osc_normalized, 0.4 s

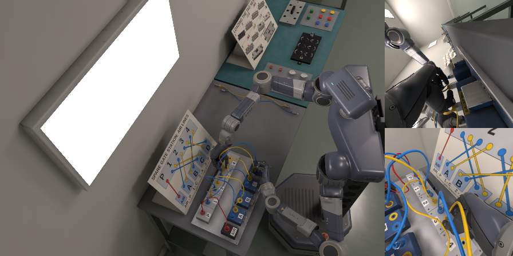R 538 106 79, -35 42 -84, 93 26 -26, 8, tips 15 31 124, 15 64 126, 6 44 73, -10 41 63, -22 40 57. L 396 86 77, 80 -56 -21, 56 83 -9, 6, tips 18 -32 107, 18 -64 108, 7 -43 73, -10 -41 63, -22 -39 59. Base. Camera 416 885 1633, 16 -53 -83, -98 -14 -11

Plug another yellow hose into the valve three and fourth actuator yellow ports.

[-0.003, -0.001, 0.011, 0.000, 0.000, 0.000, 0.81, 0.000, 0.000, 0.000, 0.002, -0.006, -0.006, 0.001, 0.000, 0.006, 0.001, -0.007, 0.016, 0.002, -0.004, 0.013, -0.002, -0.002, 0.001, 0.000, 0.000, 0.000, 0.79, 0.004, 0.006, -0.003, -0.001, 0.006, -0.001, 0.000, 0.000, 0.000, 0.001, 0.003, 0.018, 0.000, 0.000, 0.000, 0.000, 0.000, 0.000]
